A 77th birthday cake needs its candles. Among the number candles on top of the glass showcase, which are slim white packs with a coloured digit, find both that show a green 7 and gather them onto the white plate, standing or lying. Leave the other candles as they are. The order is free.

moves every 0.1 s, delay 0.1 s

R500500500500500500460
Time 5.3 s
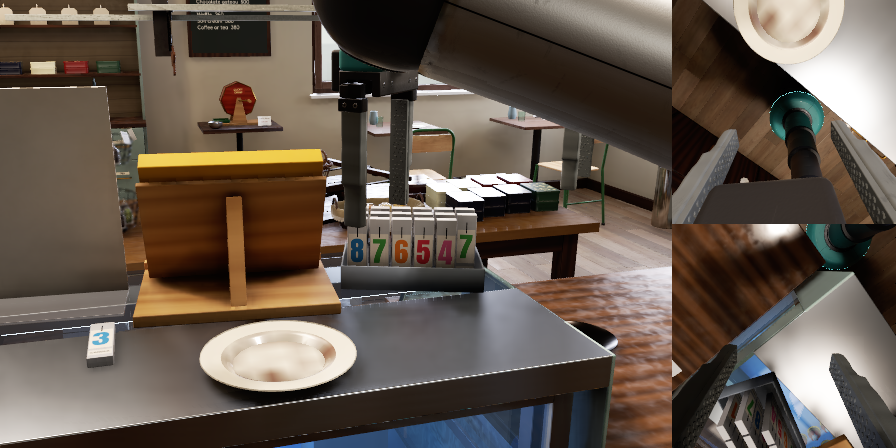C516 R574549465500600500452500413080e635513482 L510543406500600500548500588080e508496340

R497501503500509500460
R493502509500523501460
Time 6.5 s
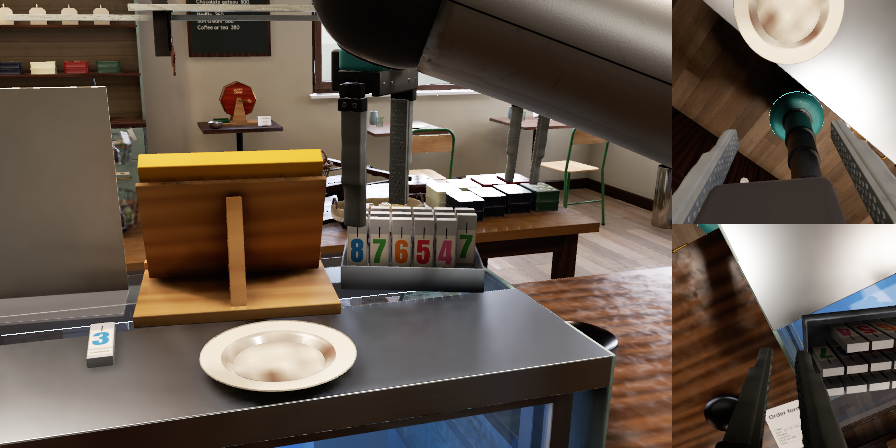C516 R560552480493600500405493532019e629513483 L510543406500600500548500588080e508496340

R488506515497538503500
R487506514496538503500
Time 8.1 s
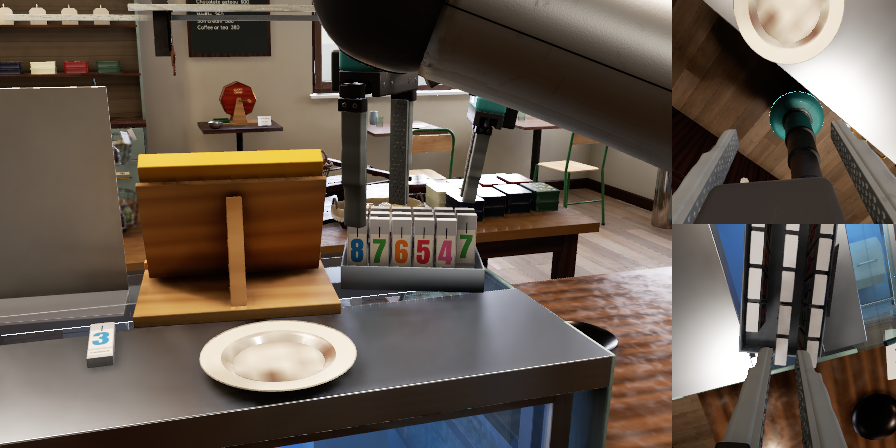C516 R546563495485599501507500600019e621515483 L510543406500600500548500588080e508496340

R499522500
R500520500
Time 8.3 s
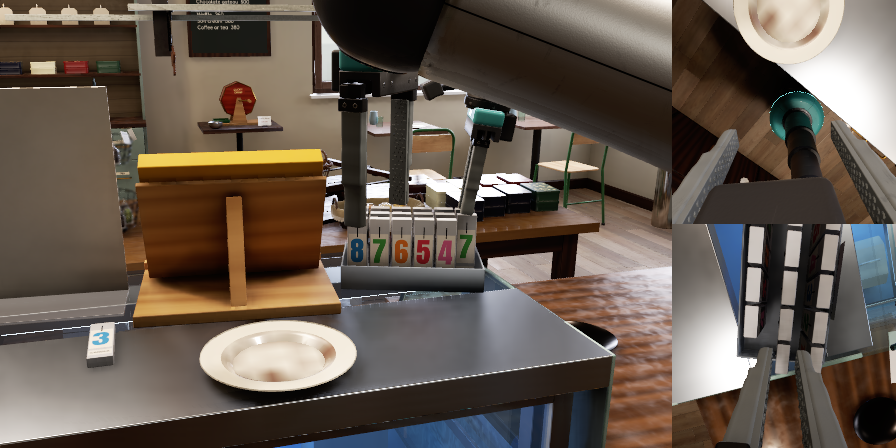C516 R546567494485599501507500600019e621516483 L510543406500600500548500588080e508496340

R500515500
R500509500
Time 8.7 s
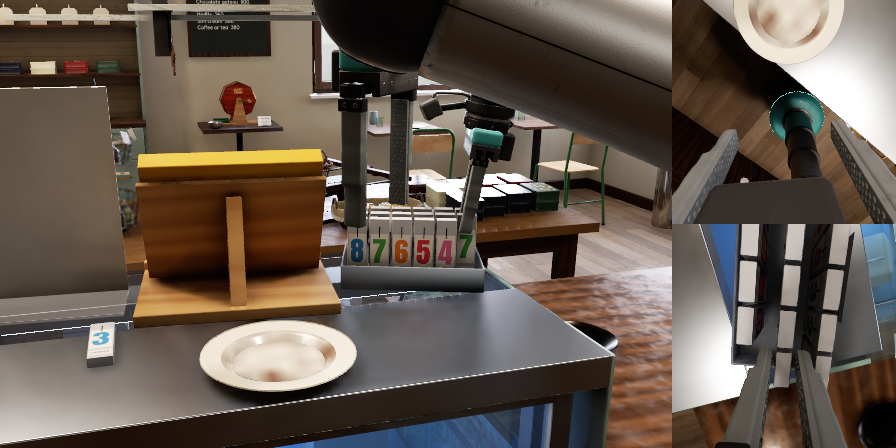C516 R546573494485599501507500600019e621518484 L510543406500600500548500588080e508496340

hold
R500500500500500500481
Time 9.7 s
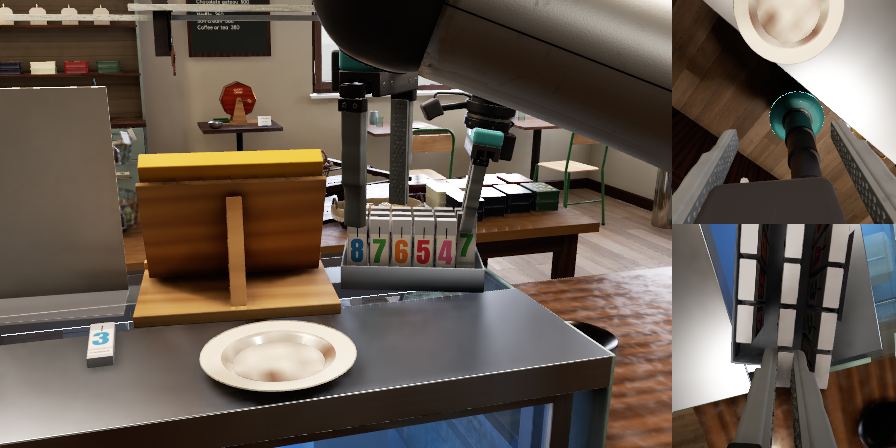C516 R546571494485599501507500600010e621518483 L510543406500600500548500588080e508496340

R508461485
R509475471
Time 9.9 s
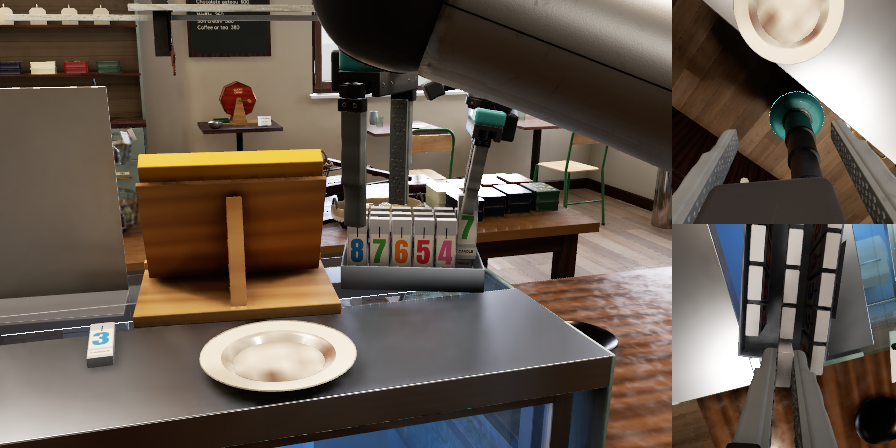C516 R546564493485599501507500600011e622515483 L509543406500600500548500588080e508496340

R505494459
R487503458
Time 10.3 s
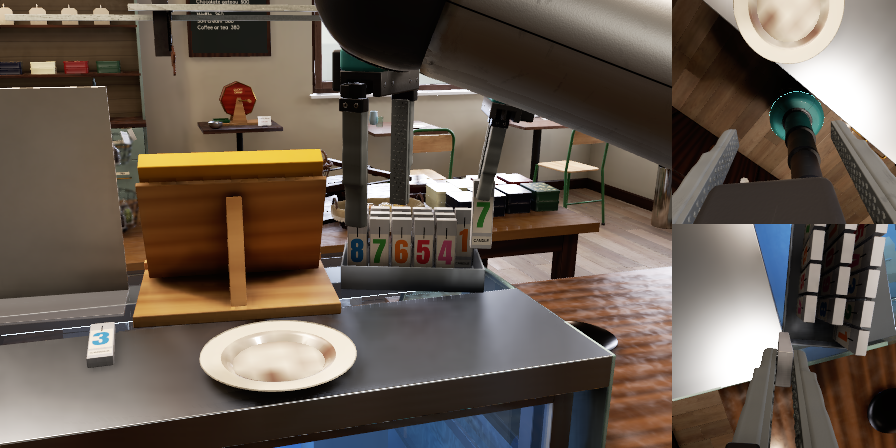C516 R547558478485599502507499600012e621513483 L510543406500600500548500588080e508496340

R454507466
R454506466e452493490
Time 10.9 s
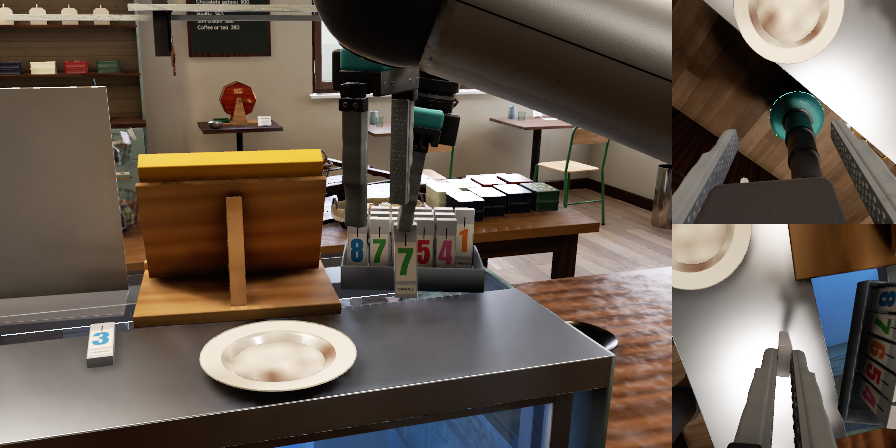C516 R518562455486599501507500600010e590510476 L510543406500600500548500588080e508495340

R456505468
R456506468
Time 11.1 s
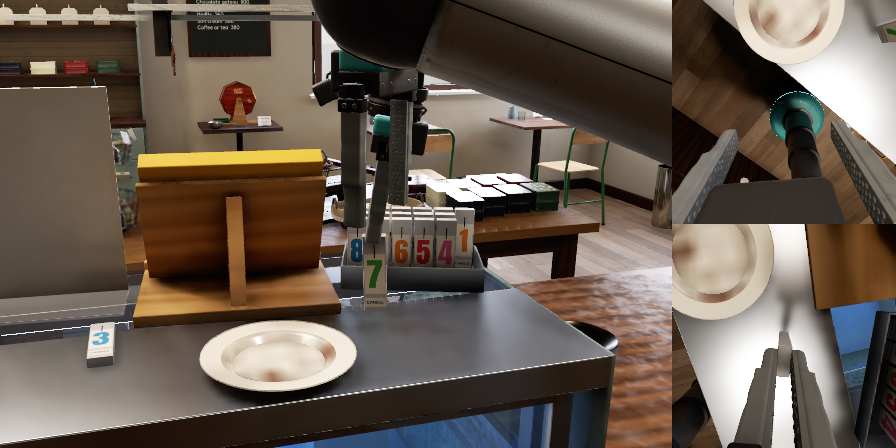C516 R508563448486599501507500600010e580510471 L509543406500600500548500588080e508495340

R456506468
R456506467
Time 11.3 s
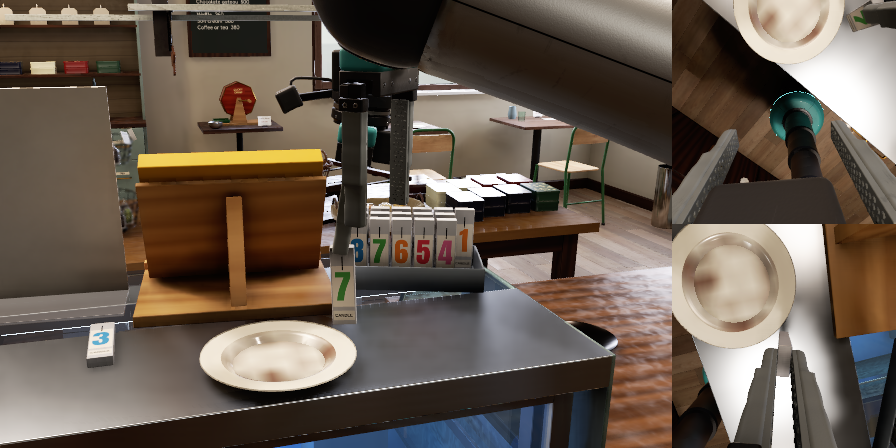C516 R499564441486599501507500600010e570511463 L510543406500600500548500588080e508495340

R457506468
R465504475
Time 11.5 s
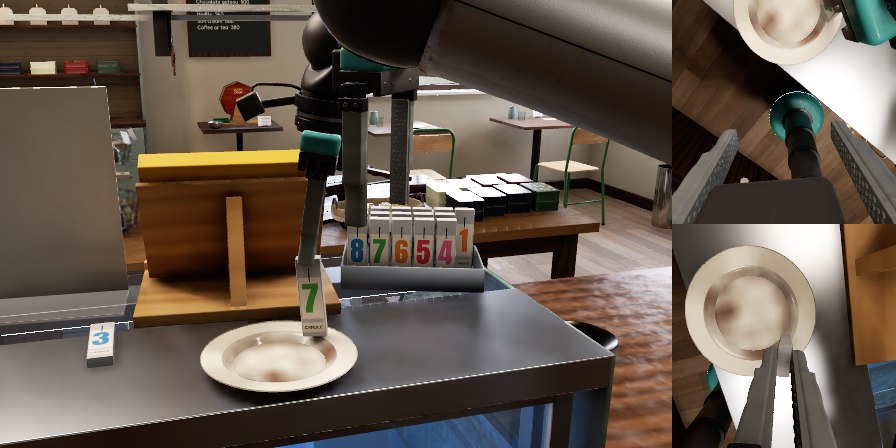C516 R489566434486599501507500600010e562511454 L510543406500600500548500588080e508495340

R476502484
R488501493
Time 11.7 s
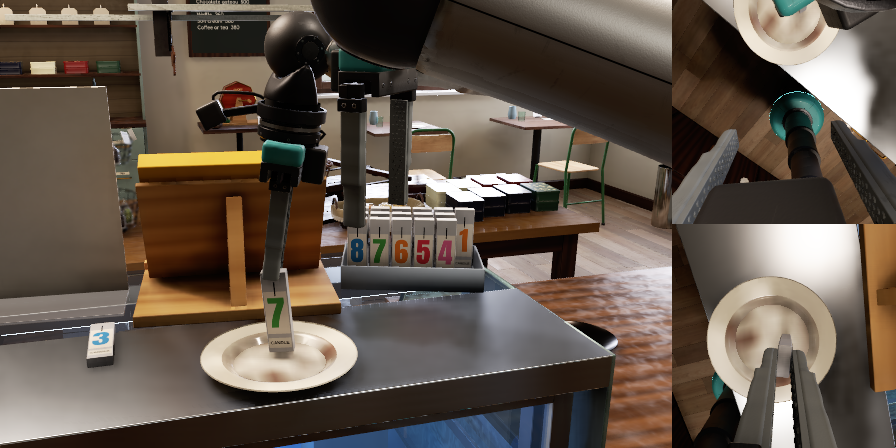C516 R481567428486599501507500600010e555512444 L509543406500600500548500588080e508495340

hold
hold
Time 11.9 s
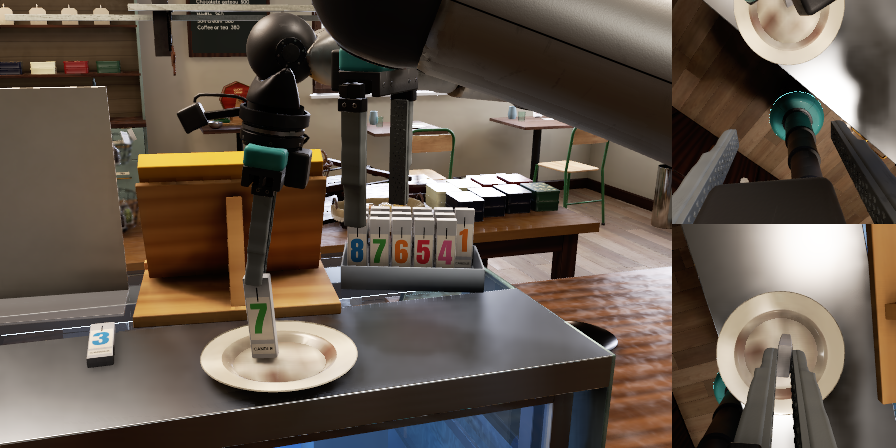C516 R478567426486599501507500600010e553513439 L509543406500600500548500588080e508495340

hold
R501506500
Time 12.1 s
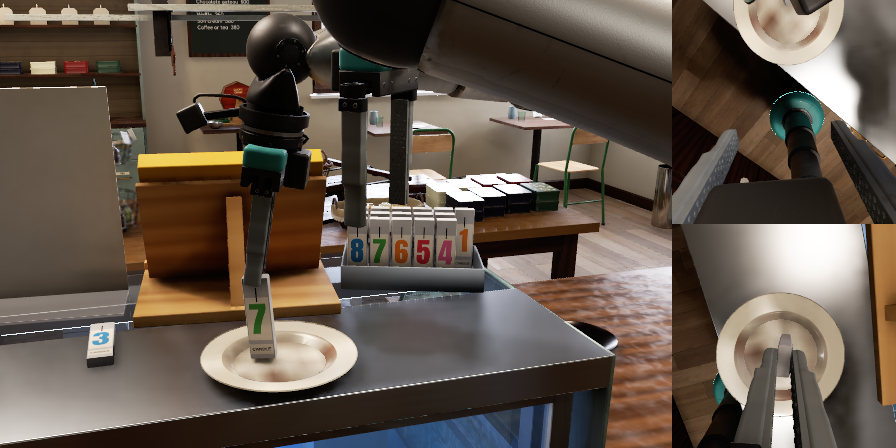C516 R478567426485599501507500600010e553513439 L510543406500600500548500588080e508495340

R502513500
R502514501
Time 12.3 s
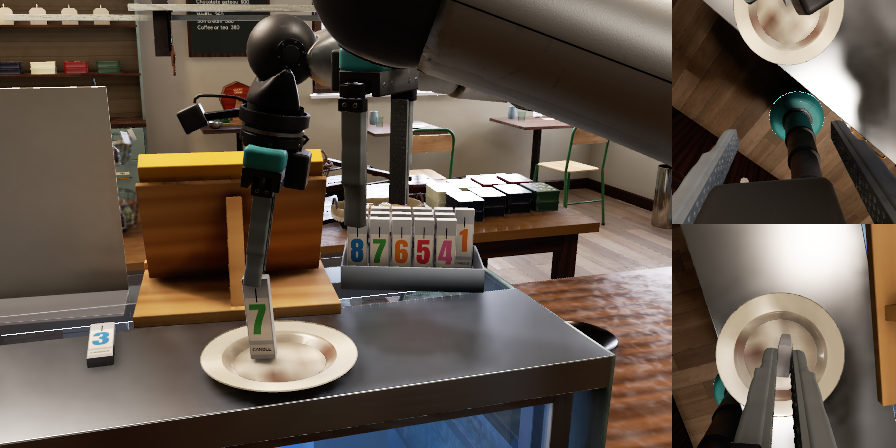C516 R478568426485599501507500600010e553513439 L510543406500600500548500588080e508495340

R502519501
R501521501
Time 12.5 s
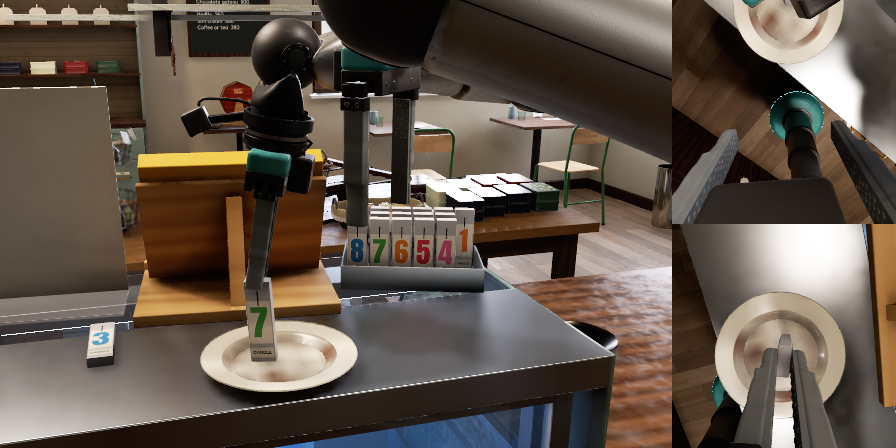C516 R479568426483599501507500600010e554513441 L510543406500600500548500588080e508495340

R500522501500500497516
hold
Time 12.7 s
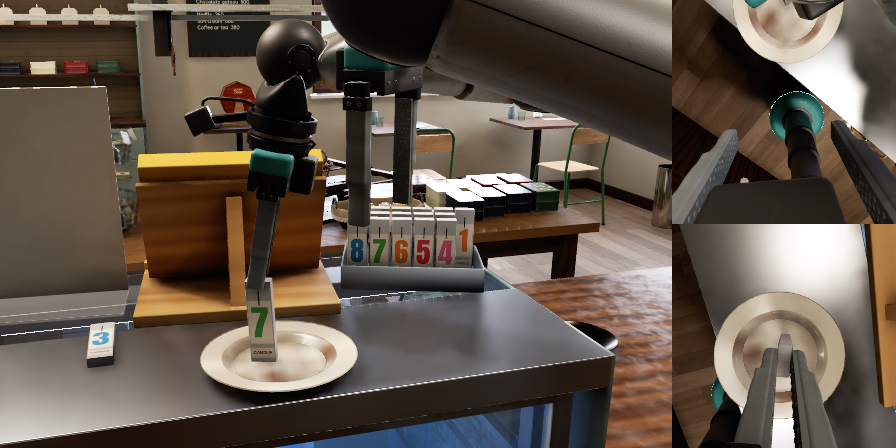C516 R479568426483598502507500600010e554513441 L510543406500600500548500588080e508495340

hold
hold
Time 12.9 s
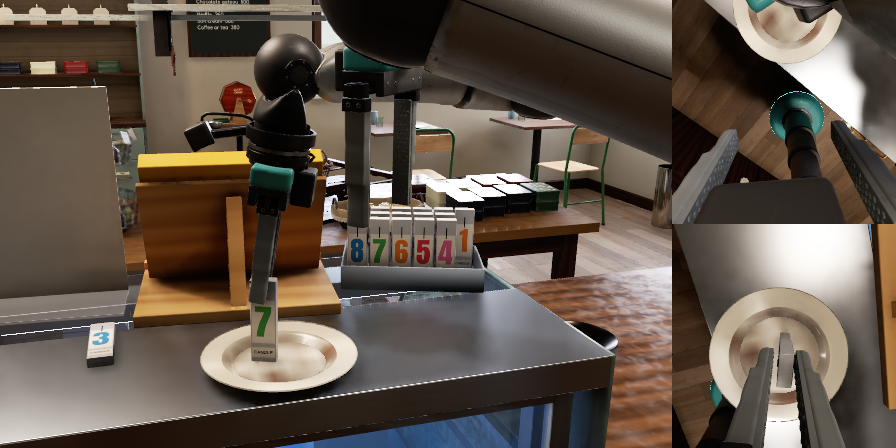C516 R479573426485599502507499600022e554516441 L510543406500600500548500588080e508496340

hold
hold
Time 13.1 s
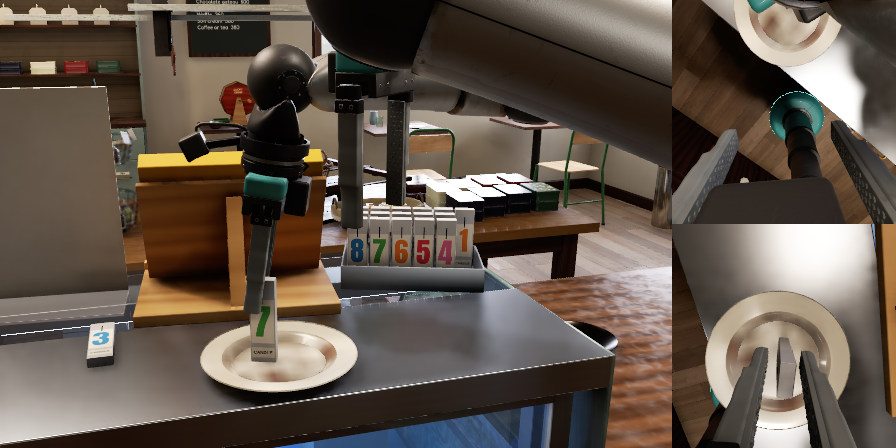C516 R478574426486599502507499600026e553516441 L509543406500600500548500588080e508496340

hold
hold
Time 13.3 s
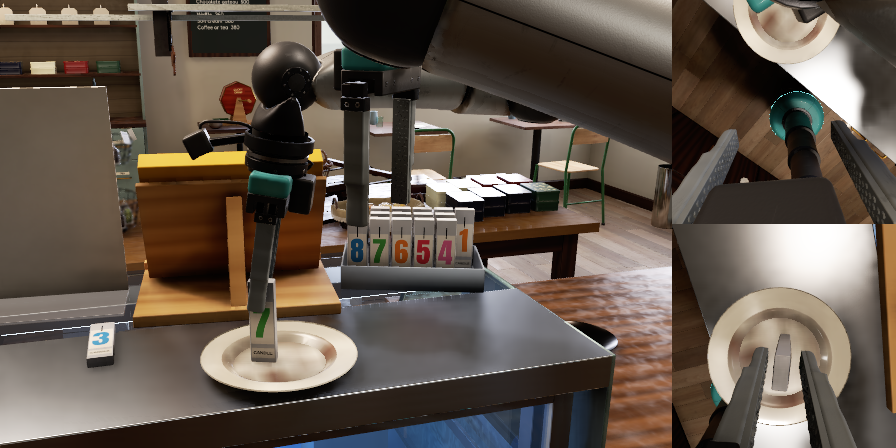C516 R479574426485599502507499600026e553516441 L510543406500600500548500588080e508495340

hold
hold
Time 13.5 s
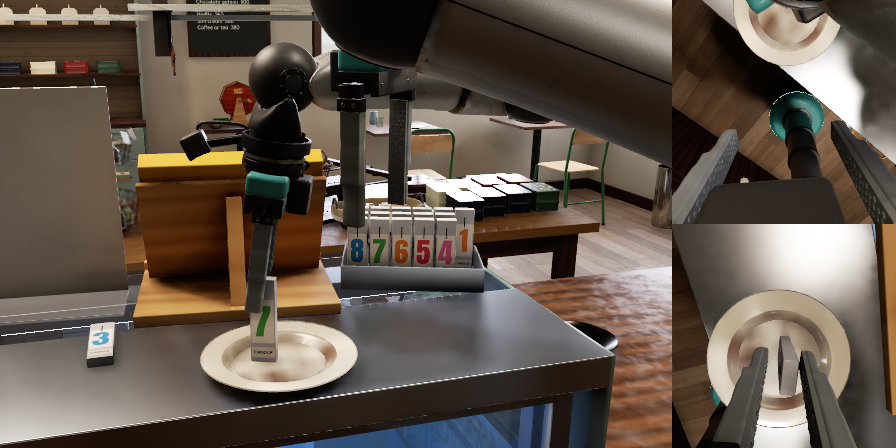C516 R478574426485599502507499600026e553516441 L509543406500600500548500588080e508495340

hold
hold
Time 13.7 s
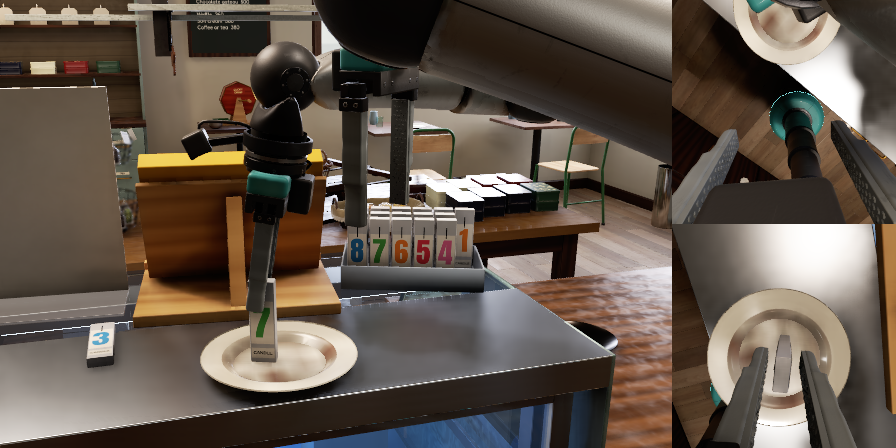C516 R479574426485599502507499600026e553516441 L510543406500600500548500588080e508495340

R500490500
R501479501
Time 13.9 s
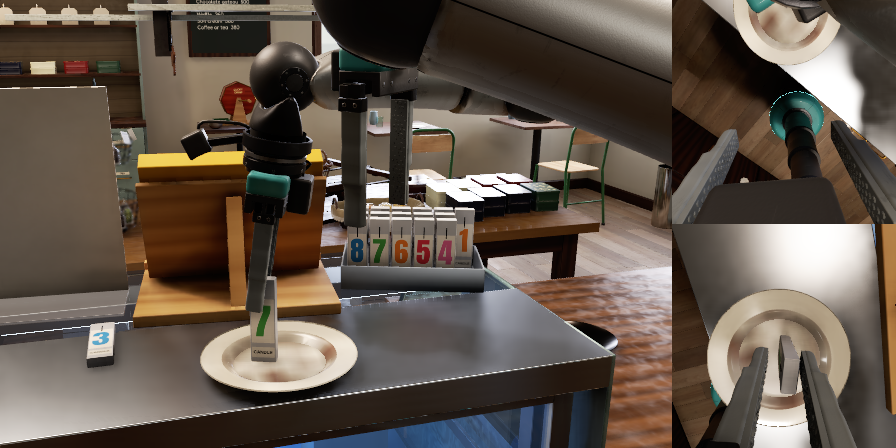C516 R479574426485599502507499600026e553516441 L509543406500600500548500588080e508495340

R507470505
R514468511500500500492
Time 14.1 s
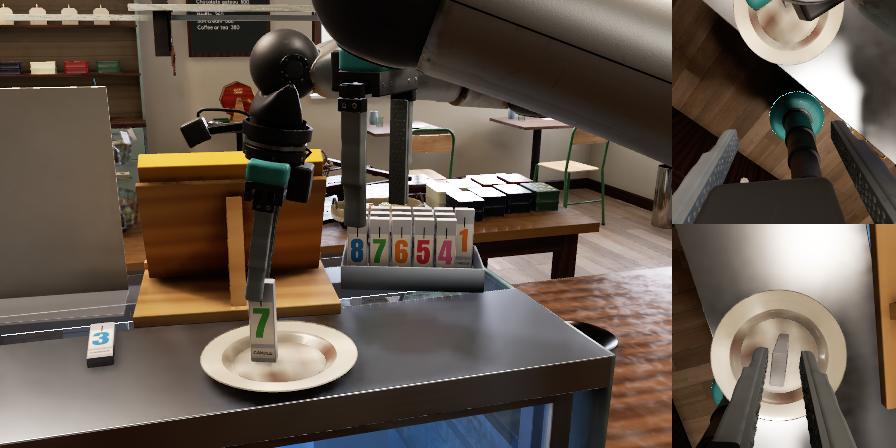C516 R479569426485599502507499600026e554514441 L510543406500600500548500588080e508495340

R525477520
R535490528
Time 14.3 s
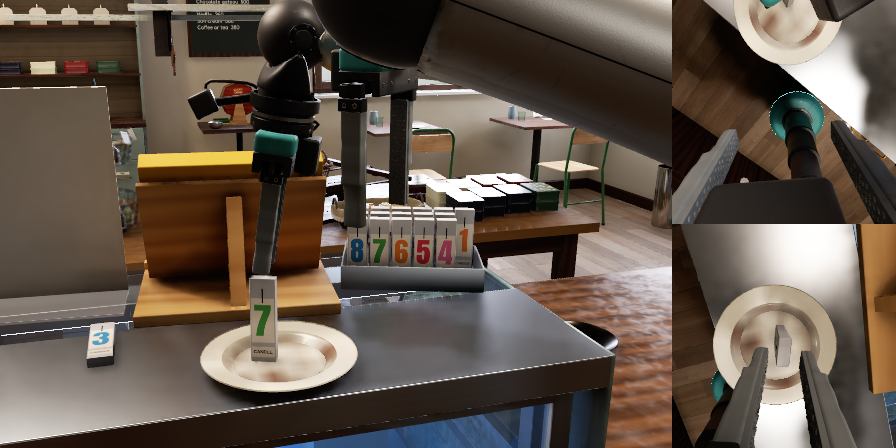C516 R482562429485599502507499600025e556510444 L509543406500600500548500588080e508495340

R538498534499500501500
R537500536
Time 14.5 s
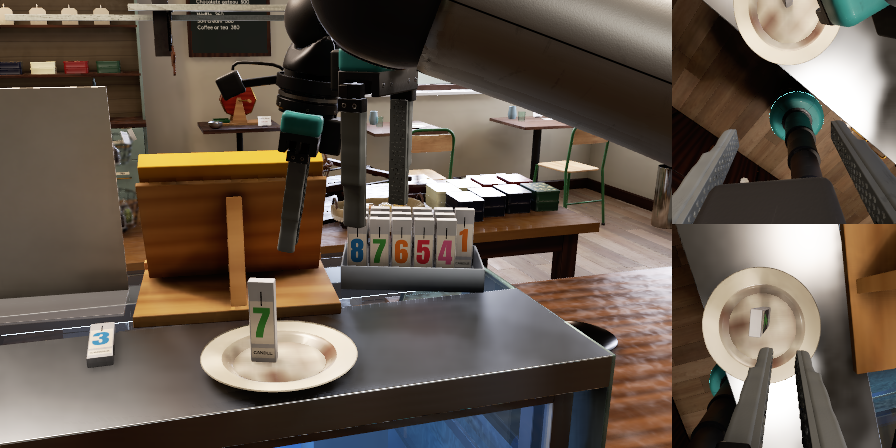C516 R489560434485599502507499600018e562509454 L509543406500600500548500588080e508495340

R534501538
R530500541
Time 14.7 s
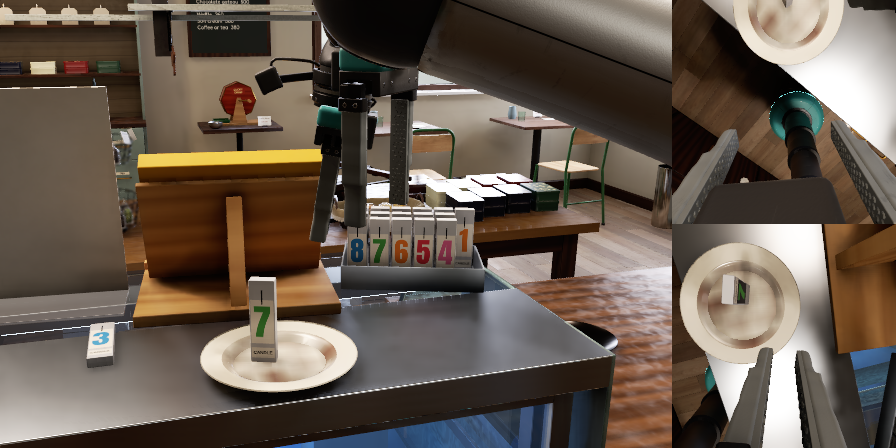C516 R499559444483599501507500600018e574509466 L510543406500600500548500588080e508495340

R525501545
R520502548500500500500
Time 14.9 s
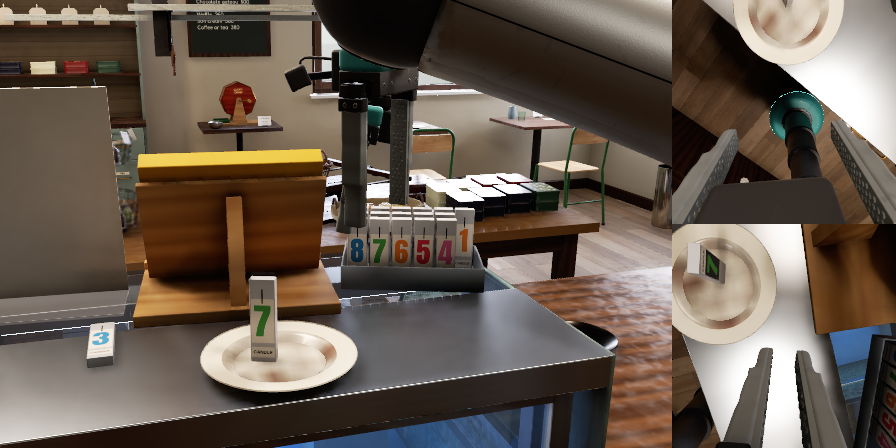C516 R503559451484599501507500600018e578510469 L510543406500600500548500588080e508495340

R516502549
R513501548
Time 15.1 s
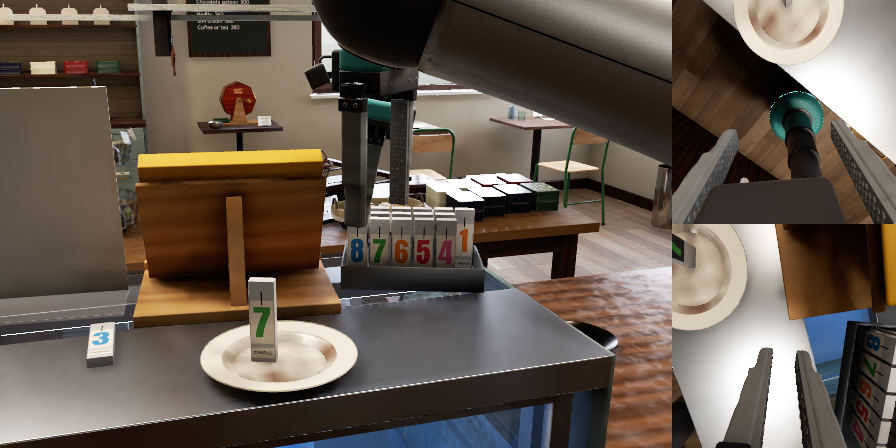C516 R508560462484599501507500600018e584511473 L510543406500600500548500588080e508495340

R511501546
R510501544
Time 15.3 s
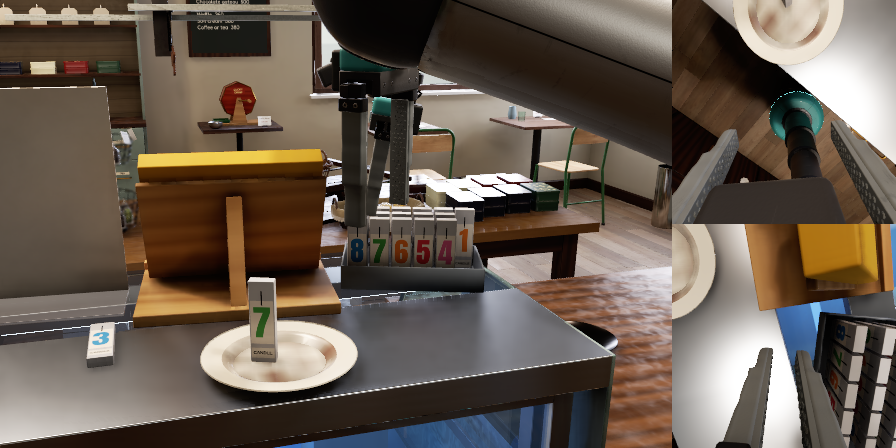C516 R511560472483599501507500600018e588511475 L510543406500600500548500588080e508495340

R507501535501500501500
R505501524
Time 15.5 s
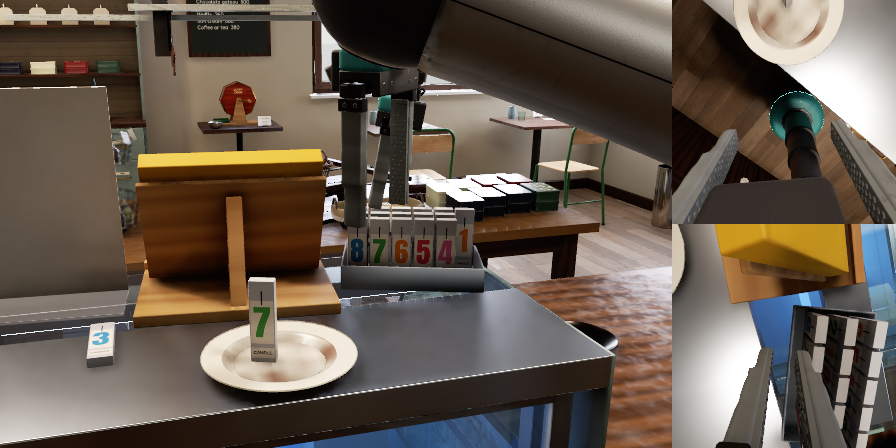C516 R513560482484599501507501600018e590512476 L510543406500600500548500588080e508495340

R503500512
hold
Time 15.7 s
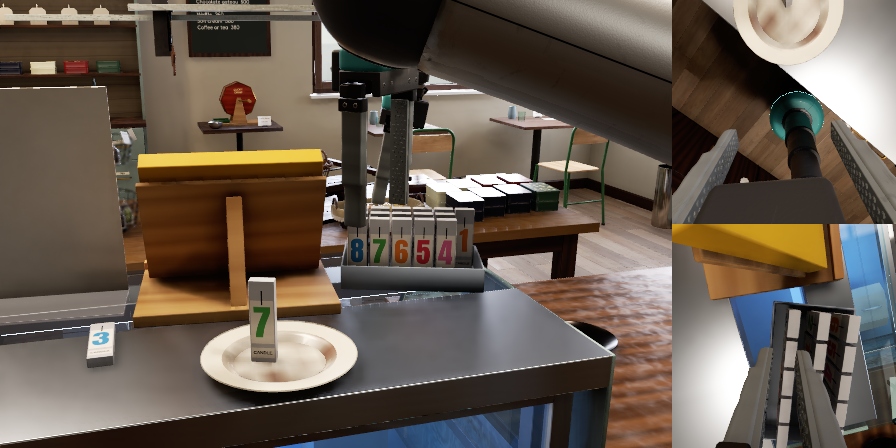C516 R514560488483598501507500600018e591512477 L510543406500600500548500588080e508495340

R500500500
hold
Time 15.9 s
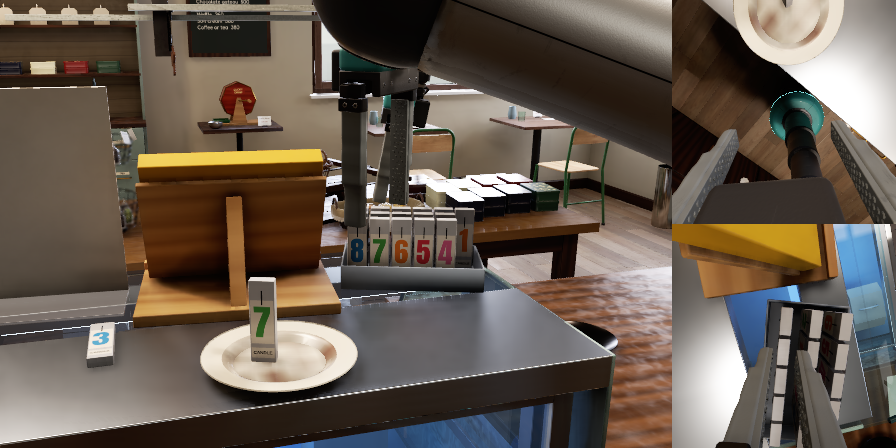C516 R514560489483598501507500600018e591512477 L510543406500600500548500588080e508495340

hold
hold
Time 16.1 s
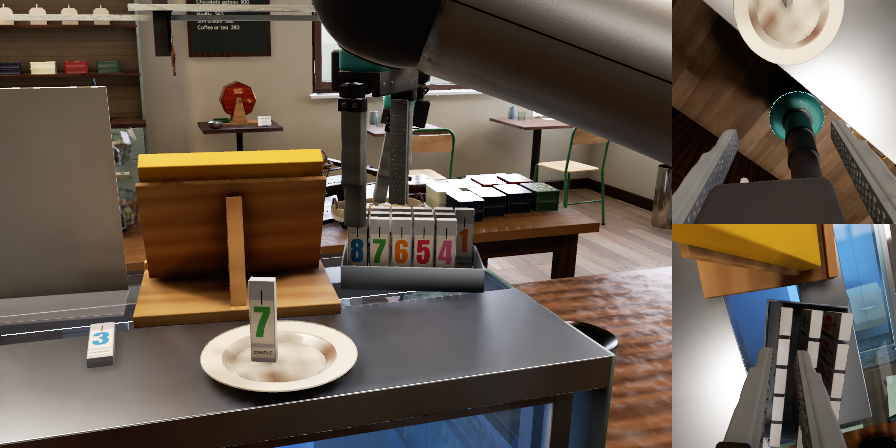C516 R515560489483598501507500600018e591512477 L510543406500600500548500588080e508495340

R499507500
R498515499e499503500
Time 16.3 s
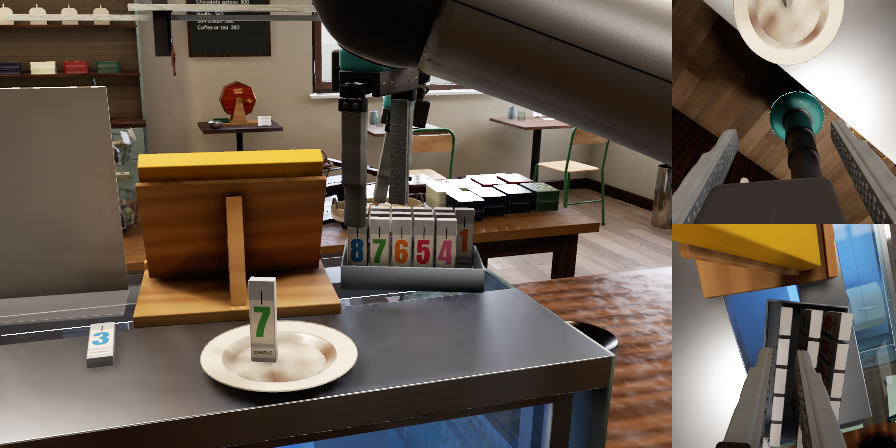C516 R514561489483598502507500600018e591512477 L510543406500600500548500588080e508495340

R499522500499500499500
R500523500
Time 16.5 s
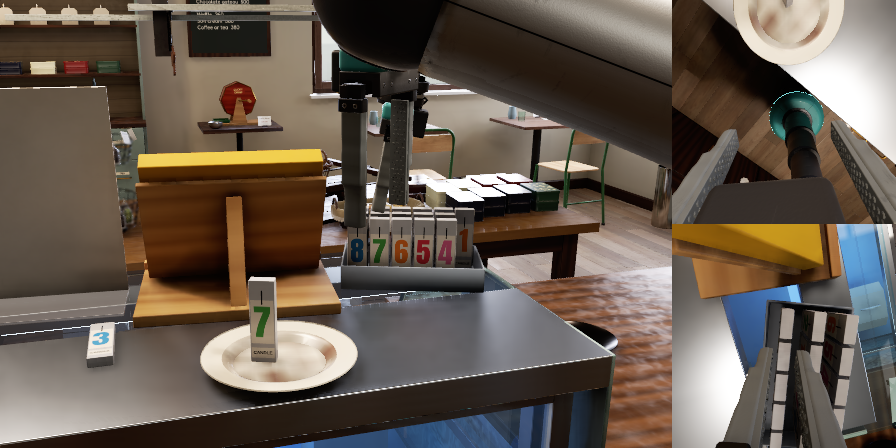C516 R514565489483599501507500600018e591513477 L510543406500600500548500588080e508496340

R500521500500500500500
R500515501
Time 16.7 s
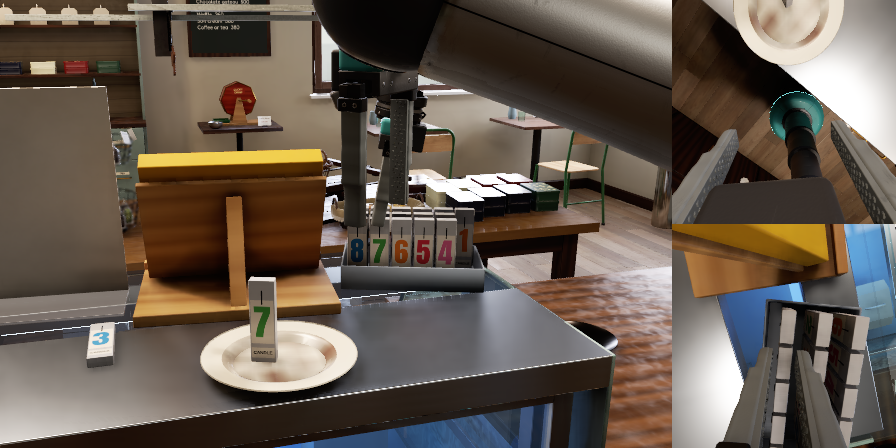C516 R514570489484599501507500600018e591515477 L509543406500600500548500588080e508496340

R501509500
R500505500
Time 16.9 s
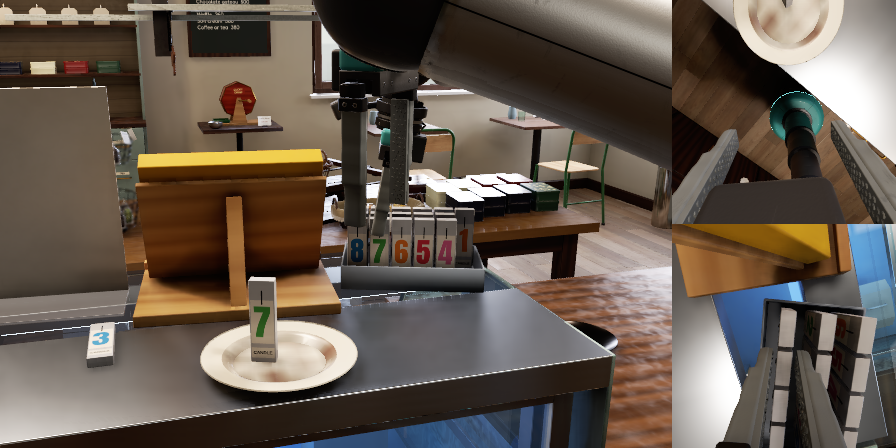C516 R514573489483599501507500600018e591517477 L510543406500600500548500588080e508496340

hold
hold
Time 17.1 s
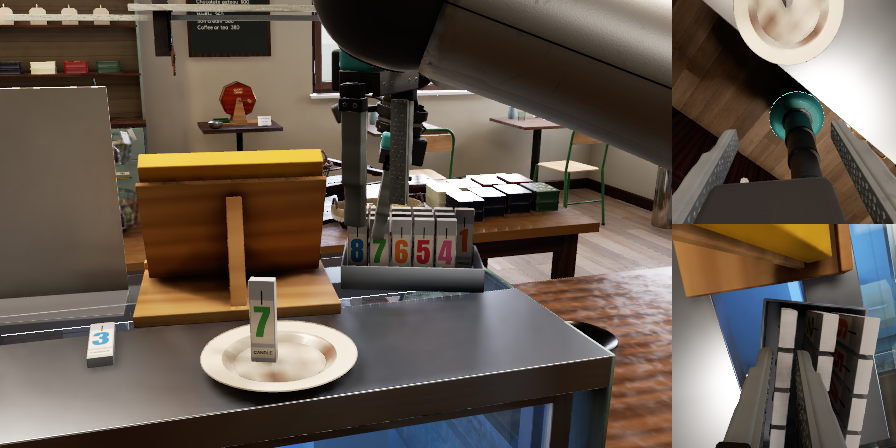C516 R514574489483599501507500600018e591517478 L510543406500600500548500588080e508496340

R500500499500500500481
hold
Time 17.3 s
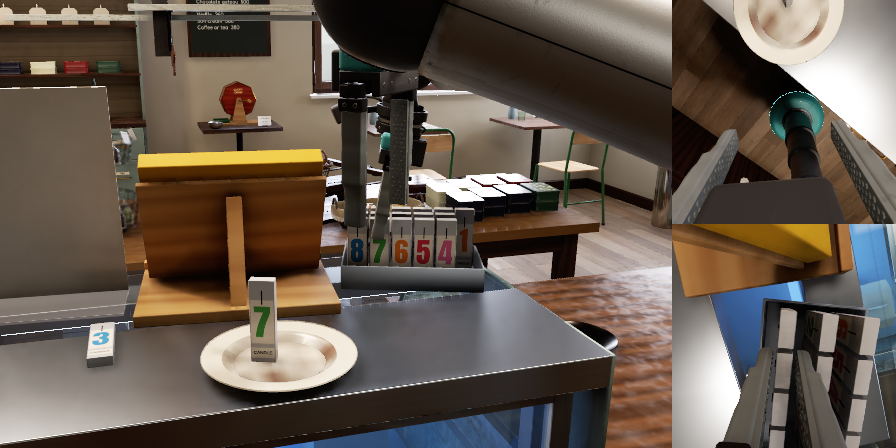C516 R514574489483599501507500600018e591517478 L510543406500600500548500588080e508496340

hold
hold
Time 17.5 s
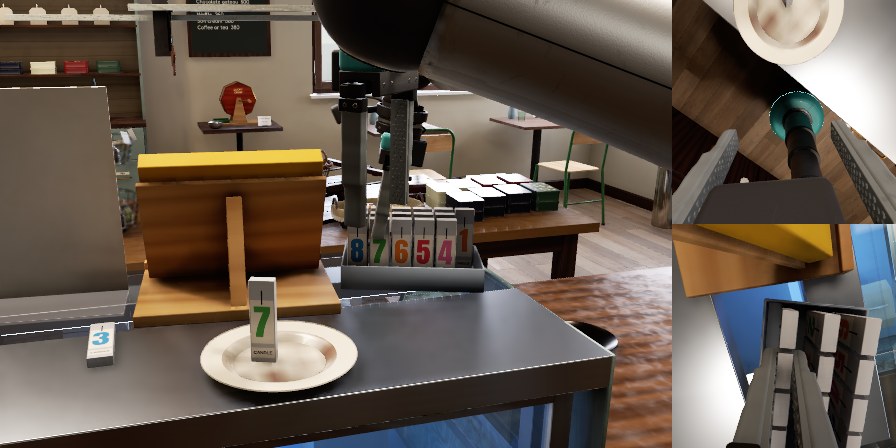C516 R514574489483599501507500600011e591517478 L510543406500600500548500588080e508496340

hold
hold
R500489501
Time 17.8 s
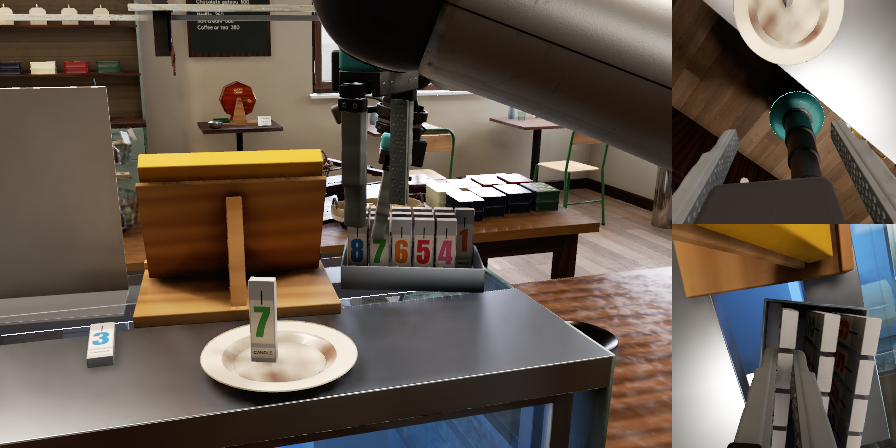C516 R514574489483599501507500600010e591517478 L510543406500600500548500588080e508496340

R499477499
R497470488
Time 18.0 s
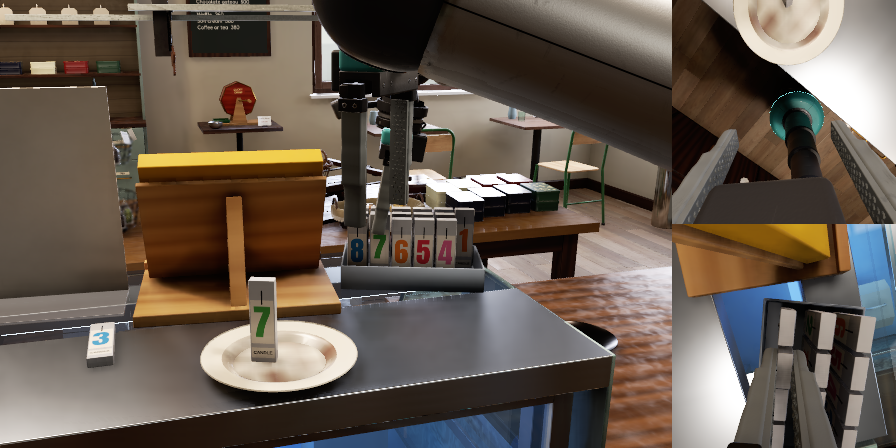C516 R514570489483599501507500600010e591517478 L509543406500600500548500588080e508496340

R497471475
R493481460
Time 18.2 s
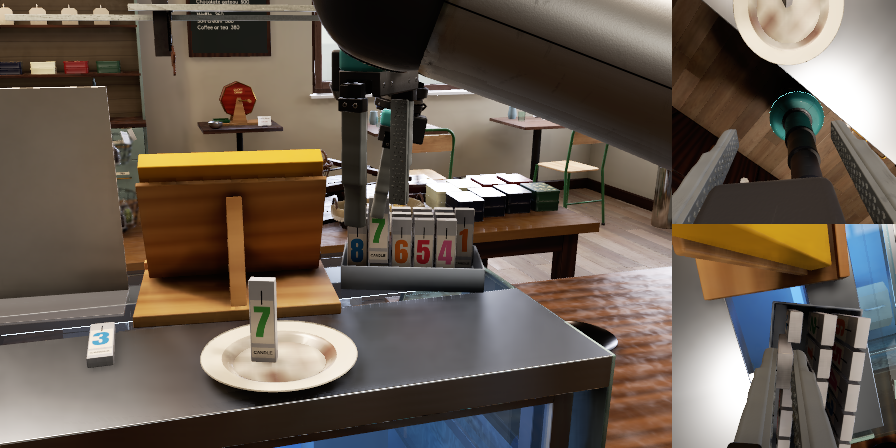C516 R514564485483599501507500600010e591514477 L510543406500600500548500588080e508496340

R490494450
R487501446
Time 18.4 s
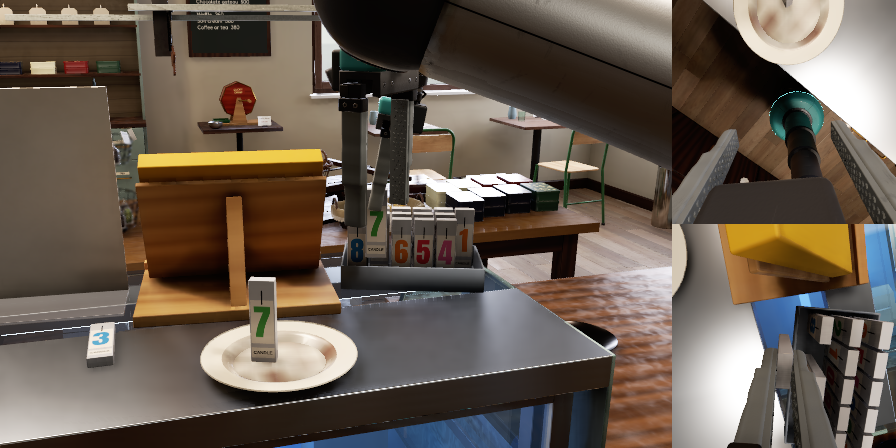C516 R512561476483599501507500600010e590512476 L510543406500600500548500588080e508496340

R486502447
R484504449e478496487
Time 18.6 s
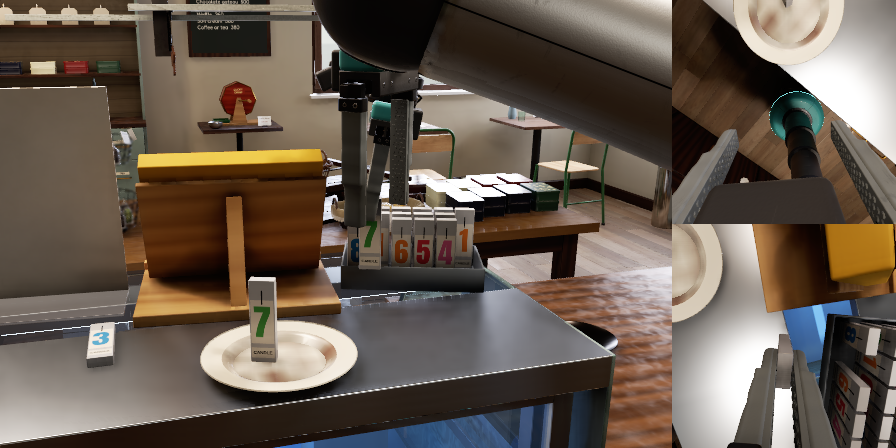C516 R509561464483599502507500600010e586511475 L510543406500600500548500588080e508496340

R482506451
R479506452
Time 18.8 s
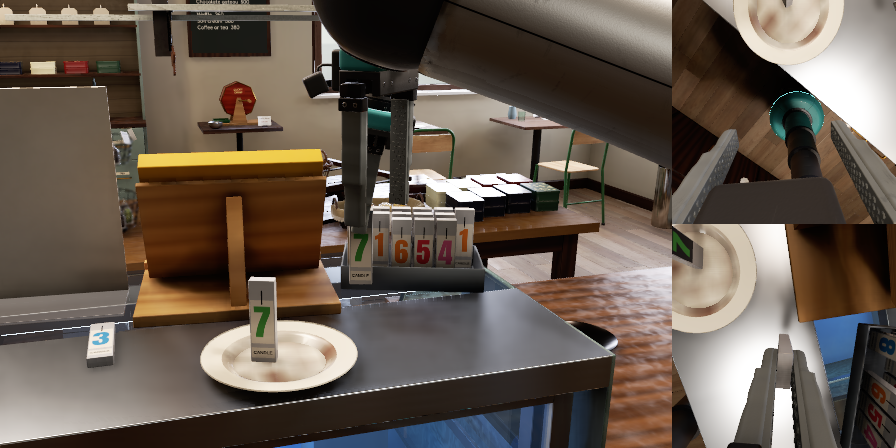C516 R506562453483599501507500600010e582511472 L510543406500600500548500588080e508496340

R476507454
R473508457
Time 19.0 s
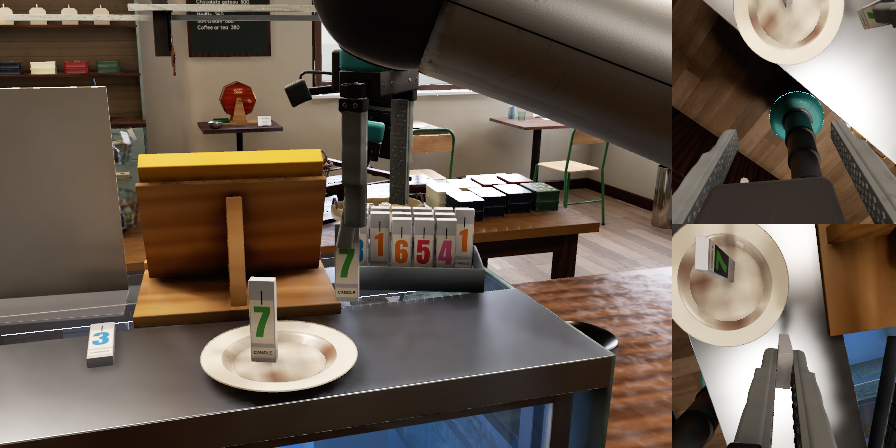C516 R501563442483599501507500600010e575510467 L510543406500600500548500588080e508496340

R472510461
R477509469
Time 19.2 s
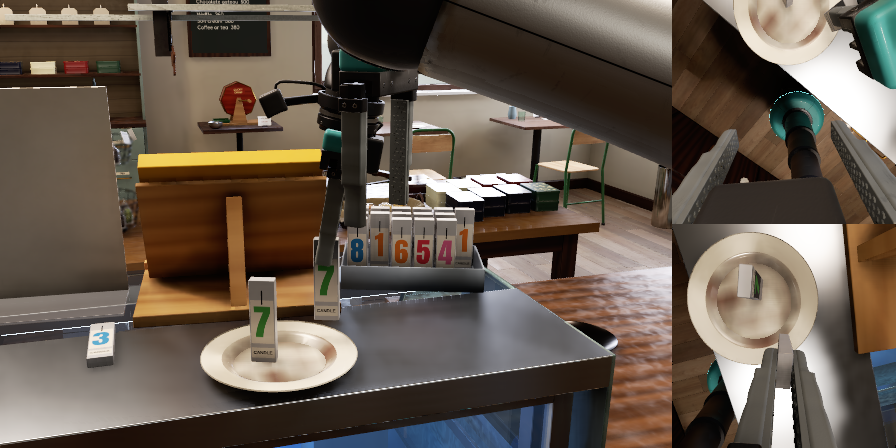C516 R495565433484599501507500600010e568511461 L510543406500600500548500588080e508496340

R484506479
R492503490
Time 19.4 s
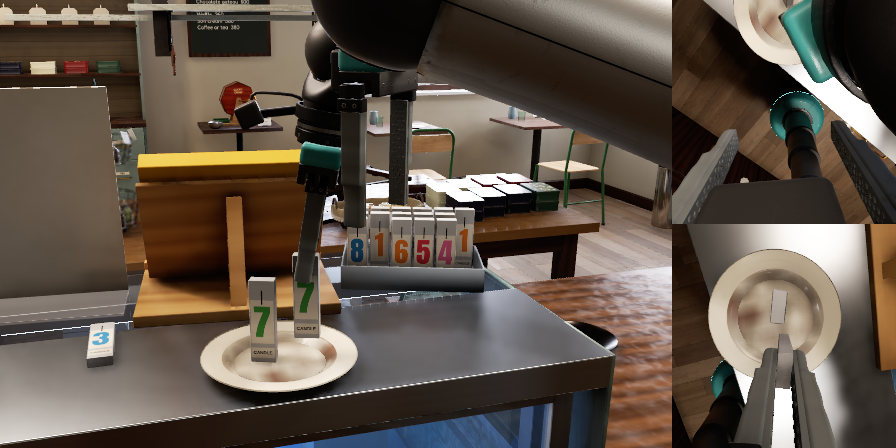C516 R490567427484599501507500600010e563512455 L509543406500600500548500588080e508496340

hold
hold
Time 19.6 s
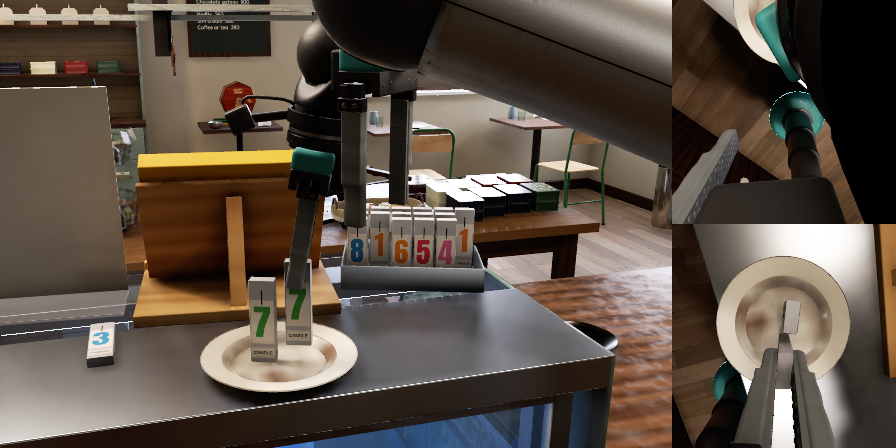C516 R489568425483599501507500600010e561512452 L509543406500600500548500588080e508496340

hold
R500505499
